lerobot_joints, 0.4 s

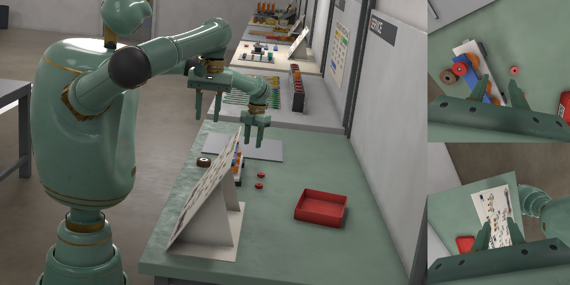R joints 138 52 -104 114 -101 122 -69, 384 -238 378, 0 0 -100, -100 4 0, 36. L joints 95 59 -99 81 120 -96 -74, 518 412 122, 0 0 -100, 82 -58 0, 44. Torso joints 352. Base. Camera 490 -1731 769, -5 95 -30, 99 8 9
{"right_j1.pos": 138.1, "right_j2.pos": 52.3, "right_j3.pos": -103.5, "right_j4.pos": 113.6, "right_j5.pos": -101.2, "right_j6.pos": 122.0, "right_j7.pos": -69.4, "right_grip.pos": 32, "left_j1.pos": 94.6, "left_j2.pos": 58.7, "left_j3.pos": -98.9, "left_j4.pos": 81.0, "left_j5.pos": 119.9, "left_j6.pos": -95.6, "left_j7.pos": -74.0, "left_grip.pos": 40, "t1.pos": 352.0, "forward.pos": 0.0, "left.pos": 0.0, "turn_left.pos": 0.0}

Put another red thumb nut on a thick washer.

{"right_j1.pos": 138.6, "right_j2.pos": 52.2, "right_j3.pos": -103.4, "right_j4.pos": 113.5, "right_j5.pos": -101.0, "right_j6.pos": 122.4, "right_j7.pos": -69.6, "right_grip.pos": 32, "left_j1.pos": 91.0, "left_j2.pos": 46.2, "left_j3.pos": -105.7, "left_j4.pos": 66.5, "left_j5.pos": 118.5, "left_j6.pos": -83.8, "left_j7.pos": -32.4, "left_grip.pos": 40, "t1.pos": 349.8, "forward.pos": 0.0, "left.pos": 0.0, "turn_left.pos": 0.0}
